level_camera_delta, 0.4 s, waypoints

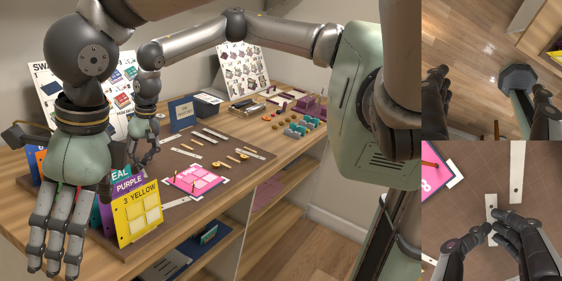R -125 563 988, 0 100 0, -91 0 -42, 0, tips 0 -9 143, 23 8 146, 0 8 146, -23 8 146. L -122 341 408, 0 100 0, 16 0 99, 126, tips 0 76 145, 23 -74 147, 0 -74 147, -23 -74 147. Base. Camera 610, 6 43 90, 99 -14 0

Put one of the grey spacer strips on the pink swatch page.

R500500500500500500508t500493502i500506501m500506501r500506501 L501500500 B500500500
